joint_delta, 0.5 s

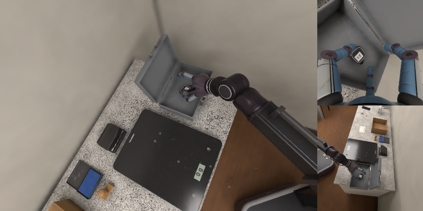R joints 74 145 167 18 -44 36, 356 -879 85, 40 -64 -66, -56 -74 37, 77, tips 0 -46 147, 40 23 147, -41 23 147. Torso joints 667. Camera 468 -533 726, 5 -42 -91, -93 31 -19

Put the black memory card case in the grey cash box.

R524454454626600386500t500500500i500499500m500500500 T502
